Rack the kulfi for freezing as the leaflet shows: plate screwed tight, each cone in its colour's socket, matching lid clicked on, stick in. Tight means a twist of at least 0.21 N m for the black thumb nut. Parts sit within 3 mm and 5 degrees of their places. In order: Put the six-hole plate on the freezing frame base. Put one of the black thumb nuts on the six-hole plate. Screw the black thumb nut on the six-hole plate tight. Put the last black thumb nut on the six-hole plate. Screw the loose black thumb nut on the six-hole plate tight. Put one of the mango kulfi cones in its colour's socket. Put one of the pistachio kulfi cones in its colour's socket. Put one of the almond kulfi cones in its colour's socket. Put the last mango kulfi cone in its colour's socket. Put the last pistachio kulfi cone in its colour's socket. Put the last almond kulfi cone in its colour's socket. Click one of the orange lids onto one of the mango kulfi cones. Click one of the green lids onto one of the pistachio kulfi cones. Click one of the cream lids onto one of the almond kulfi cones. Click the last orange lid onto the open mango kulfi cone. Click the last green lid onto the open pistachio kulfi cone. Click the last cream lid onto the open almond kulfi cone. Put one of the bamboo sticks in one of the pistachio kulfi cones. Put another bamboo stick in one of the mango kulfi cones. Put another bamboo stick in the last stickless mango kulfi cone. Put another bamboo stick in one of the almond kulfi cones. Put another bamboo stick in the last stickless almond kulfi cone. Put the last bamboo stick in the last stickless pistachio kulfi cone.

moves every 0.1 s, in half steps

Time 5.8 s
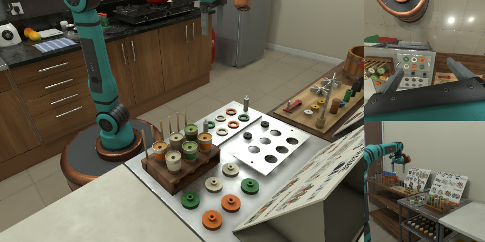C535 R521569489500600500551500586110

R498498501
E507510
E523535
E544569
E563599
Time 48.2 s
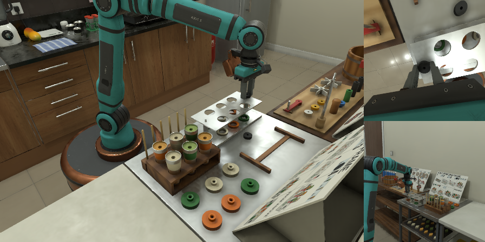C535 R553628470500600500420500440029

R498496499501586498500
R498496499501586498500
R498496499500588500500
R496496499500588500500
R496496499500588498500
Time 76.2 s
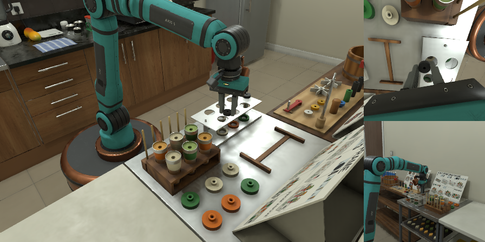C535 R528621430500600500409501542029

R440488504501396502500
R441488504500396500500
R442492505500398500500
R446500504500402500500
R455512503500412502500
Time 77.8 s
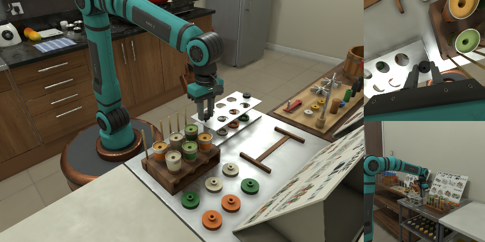C535 R511625431500600500417500444029

R499512502500504500500
R499508502500524500500
R498502503500552500500
R499500502500582500500
R499500502500606500500
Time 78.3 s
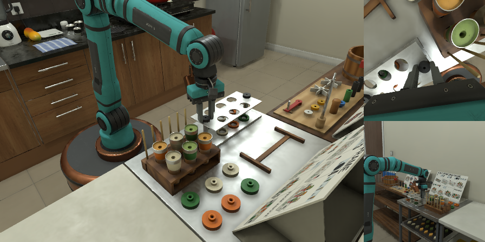C535 R511627431500600500406500466029

R499500502500618500500
R500500502500624498500
R498500502500624498500
R498500502500626498500
R499500503500626500500
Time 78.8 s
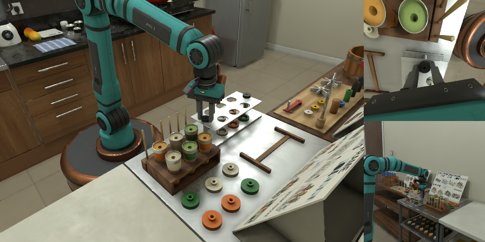C535 R511627431500600500415500553029

R499500503500626500500
R500500503499624499500
R499500502498624499500
R499500502498624499500
R499500502498626499500
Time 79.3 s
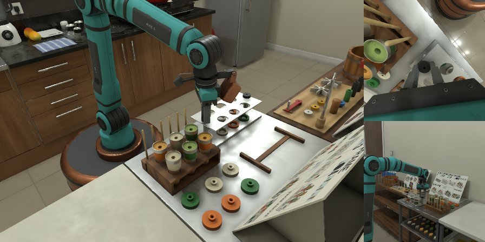C535 R511627431500600500493500600029

R500500502500626500500
R498500502500626500500
R499500503498624501500
R499500503498624501500
R500500503500626500500
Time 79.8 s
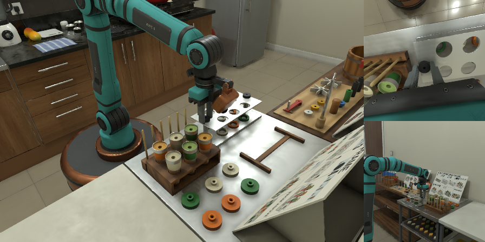C535 R511627431500600500576500565029

R499500502498626499500
R499500502498626499500
R499500502500622500500
R500500502500608500500
R498500502500588500500
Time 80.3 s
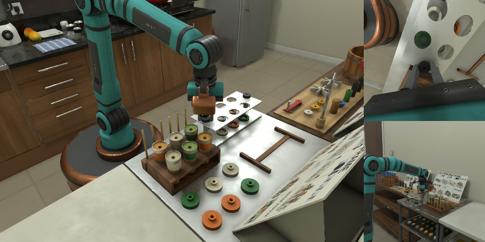C535 R511627431500600500598500480029

R498500502500556500500
R499500503500528500500
hold
hold
hold
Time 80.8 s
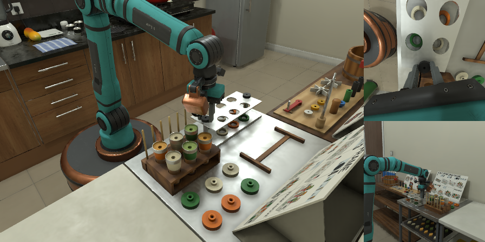C535 R511627431500600500590500456029

R499498503
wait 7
R499498503500500500515
R499498503500500500513
hold
R498496501500484500500
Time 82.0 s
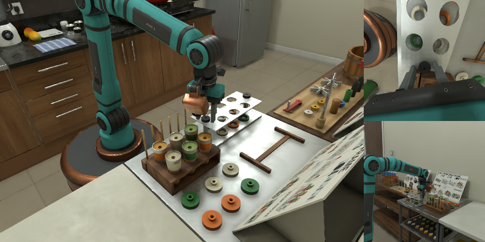C535 R511627431500600500590500457042

R498496501500456500500
R498496501500422500500
R499496503500392500500
R499496502500374500500
R500498502500366500500
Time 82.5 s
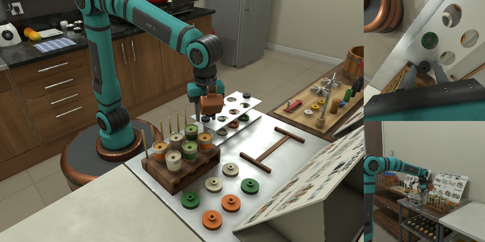C535 R511627432500600500597500524042

R500498502500364500500
R499498502500364500500
R497498501500364500500
R497498500500364500500
R498498501500364500500
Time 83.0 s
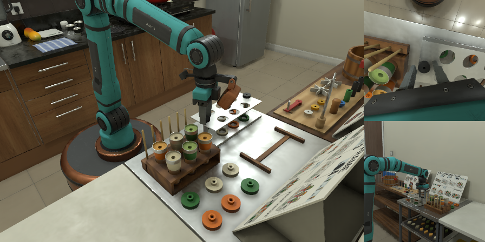C535 R511627431500600500530500595042

R498496501500364500500
R498496502500364500500
R500498502500364500500
R500498502502364500500
R500498500502364501500
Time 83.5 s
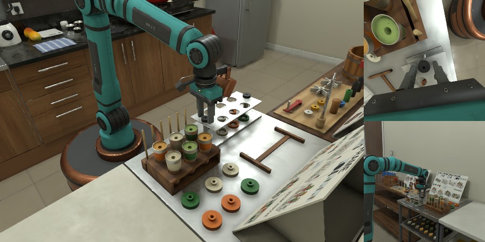C535 R511627432500600500434500575042

R498498499500364500500
R499498501500364500500
R498498501500364500500
R499498503500364500500
R500498502500376500500
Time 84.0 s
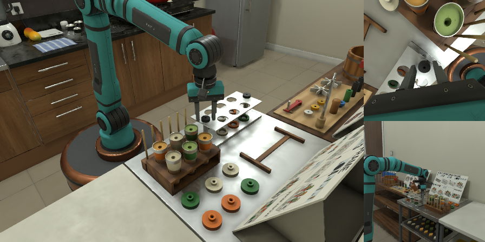C535 R511627431501600500401501483042

R500496502500394502500
R499496502499426502500
R499498502499460502460
R497498501500484500460
R499498502500496500470
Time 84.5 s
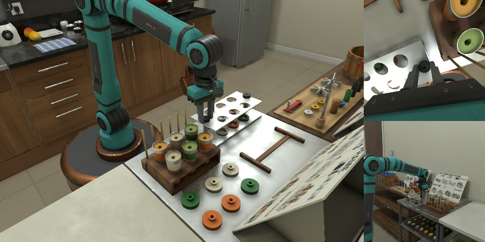C535 R511627431500600500417500444029

hold
hold
R499498502500518500500
R499498502500544500500
R499498502498578499500
R499498502498606499500
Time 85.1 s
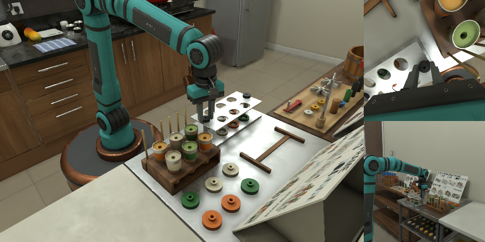C535 R511627431500600500407500463029

R499498502500626500500
R500498502500634498500
R498498502500636498500
R498498502500636498500
R499498503499636498500
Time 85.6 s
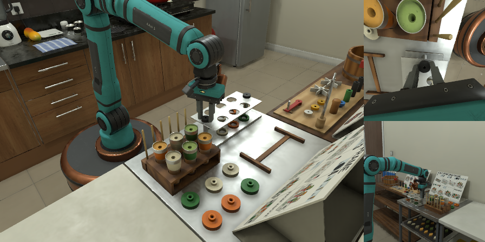C535 R511627431500600500418500557029

R498498501499636498500
R499498501499636499500
R499498502498636499500
R499498502498636499500
R498498502498636500500
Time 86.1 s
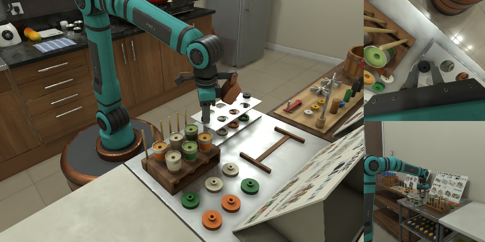C535 R511627431500600500506500600029

R498498502498636500500
R499498502498636501500
R499498503498636501500
R498498504498636501500
R497498503499638502500
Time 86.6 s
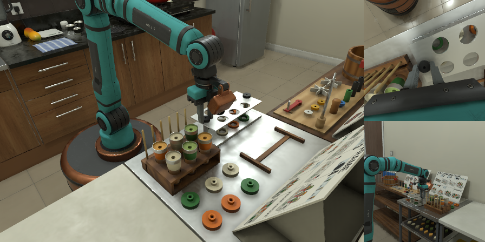C535 R511627431500600500588500547029

R498498504500636500500
R499498504500626500500
R498498504500606500500
R498498504500576500500
hold
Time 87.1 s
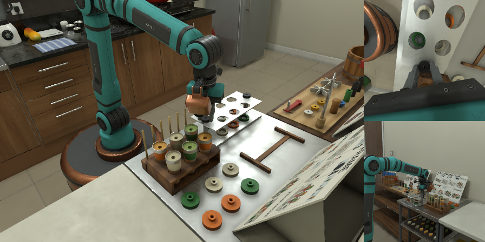C535 R511627431500600500593500463029

R499498503500516500500
hold
hold
hold
R499498503500498500515
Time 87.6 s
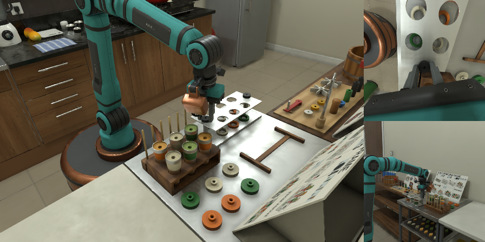C535 R511627431500600500590500456029

R499498503500498500513
hold
hold
R499498503500494500500
R499498503500470500500
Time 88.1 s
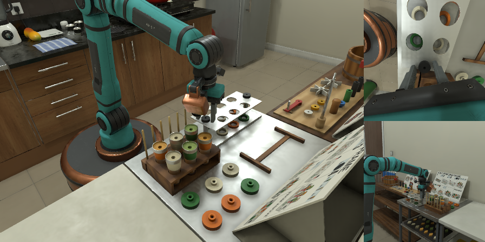C535 R511627431500600500591500458042

R499498503500440500500
R498498501500406500500
R498498501500382500500
R498496500500370500500
R500496502500366500500
